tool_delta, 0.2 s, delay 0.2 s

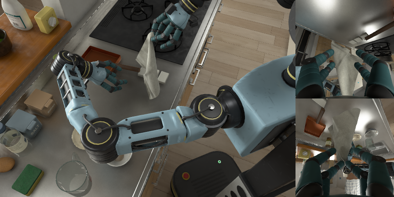R 32 566 624, -64 73 -22, 33 0 -95, 40, tips 19 -28 131, 19 28 131, -19 8 131, -19 -8 131. L -113 711 564, 69 67 28, -37 0 93, 50, tips 19 34 131, 19 -33 131, -19 -33 131, -19 33 131. Camera 895, 0 83 55, 100 0 0

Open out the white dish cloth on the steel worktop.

R500500500500500500501t500500500i500500501m500499499r500502499 L500500500500500500501t500500500i500500500m500500500r500500499
